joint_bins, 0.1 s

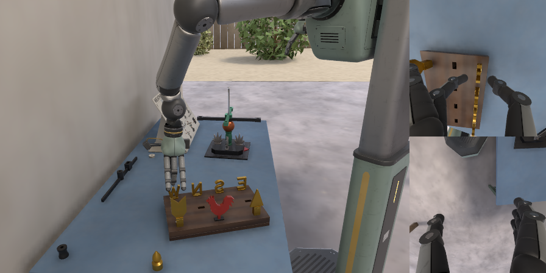R joints 134 61 -130 114 -82 17 97, 459 -371 434, 0 0 -100, 76 65 0, 126, tips 0 -75 145, 23 74 147, 0 74 147, -23 74 147. L joints 77 83 -122 99 -47 -14 -105, 323 549 115, -1 11 -99, 87 -48 -6, 37, tips 0 28 145, 23 -103 129, 0 -26 147, -23 -103 129. Torso joints 881. Base. Camera -440 1050 609, 71 -60 -36, -65 -76 -2

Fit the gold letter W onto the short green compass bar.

128 128 128 128 128 128 128 255 128 128 128 128 128 128 128 128 128 128 128 128 127 127 128 127 130 128 128 72 128 128 128 128 128 128 128 128 128 128 128 128 128 128 128 128
